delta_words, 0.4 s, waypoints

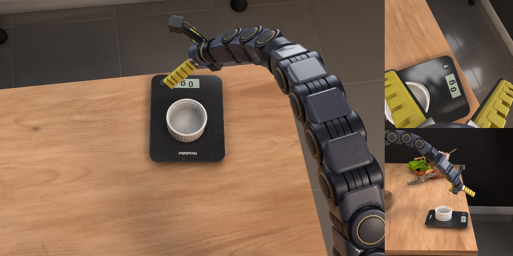R 15 855 503, -61 75 27, 39 -1 92, 88. Camera 1015, 5 93 38, 100 -5 0

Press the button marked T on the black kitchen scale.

done
